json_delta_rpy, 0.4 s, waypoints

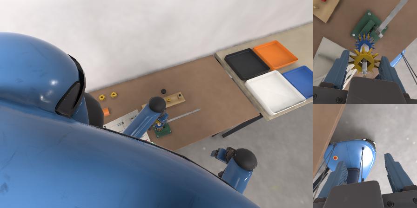R 314 -213 998, 13 1 -99, 5 -100 0, 70. L 332 162 1000, 9 -1 -100, -17 -99 0, 56. Base. Camera 84 32 1748, 39 23 -89, 51 -86 0

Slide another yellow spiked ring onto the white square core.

{"right": {"position": {"x": 0.2, "y": 0.1, "z": 0.0}}, "left": {"position": {"x": -1.9, "y": -1.4, "z": -2.6}, "rotation": {"roll": 0.0, "pitch": 0.0, "yaw": -0.5}, "grip": 0.53}}
